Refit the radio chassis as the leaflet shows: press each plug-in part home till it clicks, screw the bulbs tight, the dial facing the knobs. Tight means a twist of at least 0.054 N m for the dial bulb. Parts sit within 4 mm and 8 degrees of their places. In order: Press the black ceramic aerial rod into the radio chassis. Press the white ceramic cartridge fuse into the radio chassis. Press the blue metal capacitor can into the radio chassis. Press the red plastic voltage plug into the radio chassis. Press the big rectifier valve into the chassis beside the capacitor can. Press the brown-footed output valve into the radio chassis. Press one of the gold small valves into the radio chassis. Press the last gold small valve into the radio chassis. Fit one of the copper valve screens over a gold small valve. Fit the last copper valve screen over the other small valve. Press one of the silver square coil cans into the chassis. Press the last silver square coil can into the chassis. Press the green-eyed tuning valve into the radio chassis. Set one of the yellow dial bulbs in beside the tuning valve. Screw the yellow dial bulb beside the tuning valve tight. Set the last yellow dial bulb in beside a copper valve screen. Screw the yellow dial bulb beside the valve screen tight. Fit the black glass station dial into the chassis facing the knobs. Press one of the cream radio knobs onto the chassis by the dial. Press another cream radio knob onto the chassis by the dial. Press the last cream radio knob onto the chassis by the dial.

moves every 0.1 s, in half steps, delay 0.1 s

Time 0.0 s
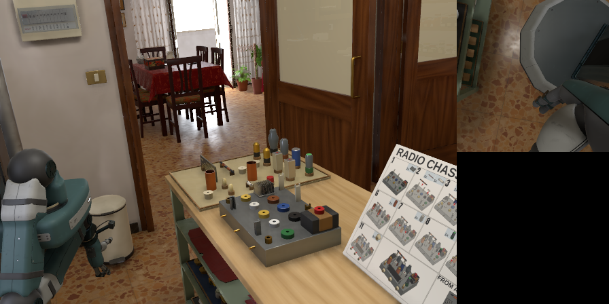C519 R377702583513554583489584447096t515488623i521606624m504606625e361663468

hold
R499504492498500500500
R496512480496500500500
R494522462492498501500
R491530449490498501500
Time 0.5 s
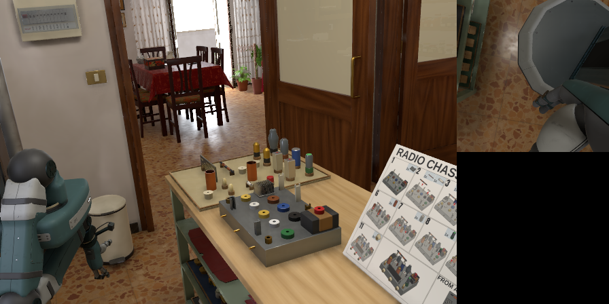C519 R377705579512557582489582444096t515488623i521606624m504606625e361661465

R490540435486498501500
R491548421484498501500
R492550414484498501500
R492546414484496501500
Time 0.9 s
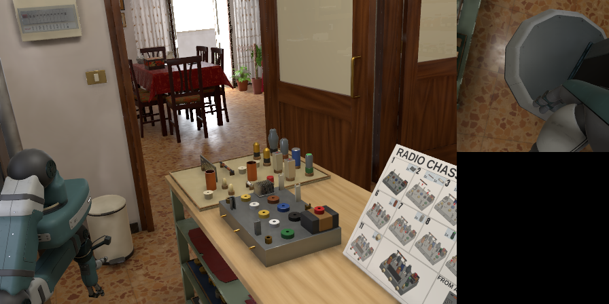C519 R374715562510565575490576436096t515488623i521606624m504606625e360652454

R492542412484496501500
R493540408484498501500
R493540404484498501500
R491540404484498501500
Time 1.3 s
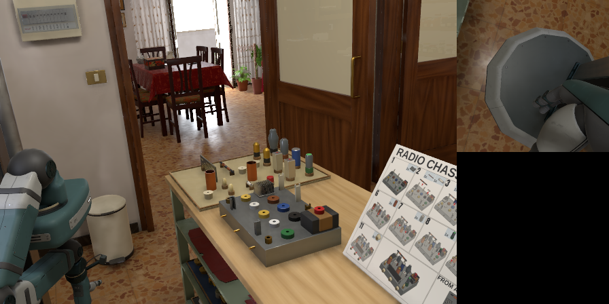C519 R373724542508573567491568427096t515488623i521606624m504606625e358641444

R492534410486498501500
R494528416486498501500
R493524426488498501500
R490518441490498501500e544468478
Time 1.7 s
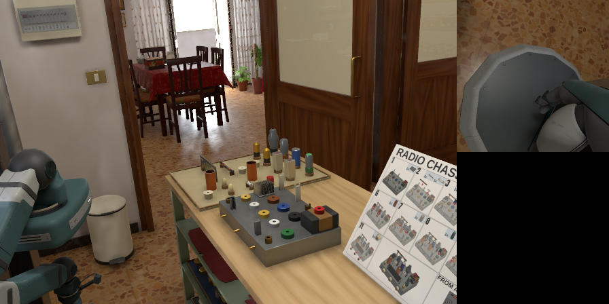C519 R371731524507580560491560421096t515488623i521606624m504606625e352631438

R494510454494498501500e620476477
R500508462494498501500
R501508464494500501500
R498508458494500501500
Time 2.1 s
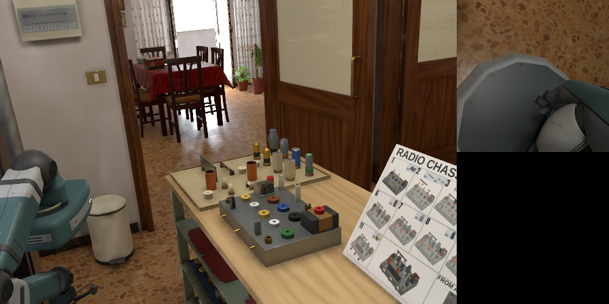C519 R370733514506582556492557418096t515488623i521606624m504606625e366626434

R496512434490498501500
R494514410488498501500
R495510400486498501500
R496506398486498501500
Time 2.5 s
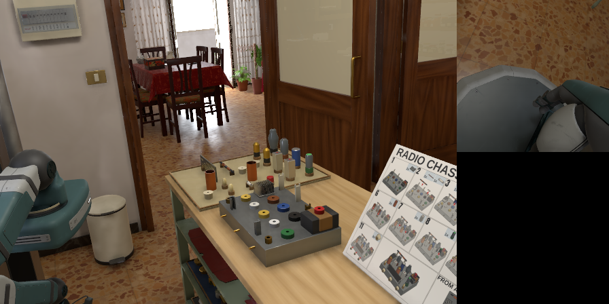C519 R369736497505587550493550414096t515488623i521606624m504606625e363616430

R496502398486498501500
R494500396486498501500
R494496396486498501500
R496492396486498501500
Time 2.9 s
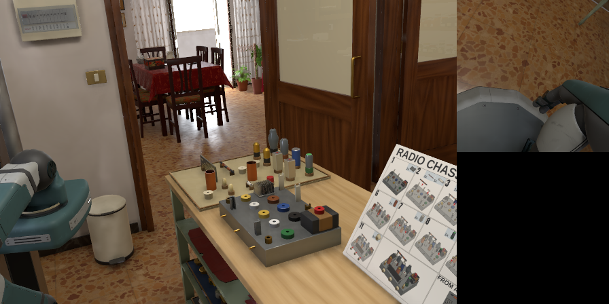C519 R368736474504591541494541409096t515488623i521606624m504606625e362604428

R498488396488498501500
R500486396488498501500
R501480400486498501500
R501476401486498501500
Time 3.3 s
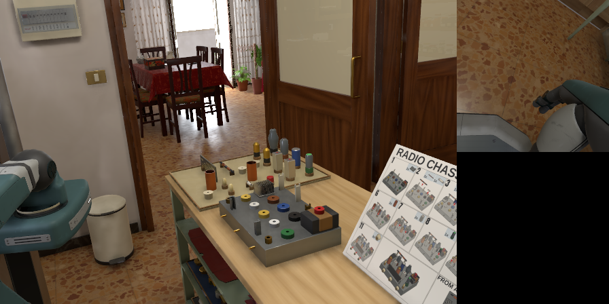C519 R368733451502595532495532405096t515488623i521606624m504606625e363593426

R503472401486498499500
R505470403488498499500
R503466405488498499500
R503464407488498501500
